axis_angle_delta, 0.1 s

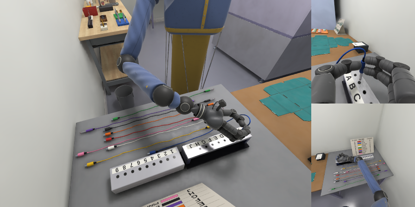R 785 233 150, 11 96 -26, 99 -9 9, 5, tips 0 -15 159, 15 12 160, -15 12 160. Base. Camera 1154 -40 652, -66 -17 -73, -19 98 -5

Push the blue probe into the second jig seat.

position: 0.0 -0.2 -0.8; rotation: -0.46 0.89 -0.09 0.2; gripper: 0.0; thumb: 0.0 0.3 -0.1; index: 0.0 -0.2 -0.1; middle: 0.0 -0.4 -0.2
base: 0.0 0.0 0.0
